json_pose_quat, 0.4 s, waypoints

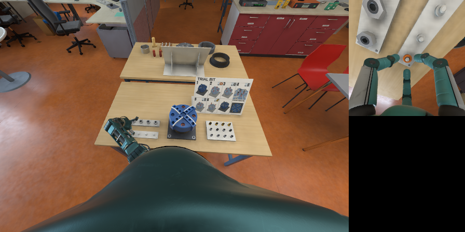R 488 294 47, 0 0 -100, -99 14 0, 38, tips 0 -28 153, 24 14 153, -24 14 153. Camera 98 -6 846, 52 -5 -85, -9 -100 0
{"arm": {"position": [0.488, 0.294, 0.047], "rotation": [0.000, -0.656, 0.755, 0.001], "gripper": 0.038, "thumb": [0.000, -0.028, 0.153], "index": [0.024, 0.014, 0.153], "middle": [-0.024, 0.014, 0.153]}}

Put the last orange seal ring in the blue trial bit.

{"arm": {"position": [0.484, 0.295, 0.026], "index": [0.024, 0.013, 0.153]}}
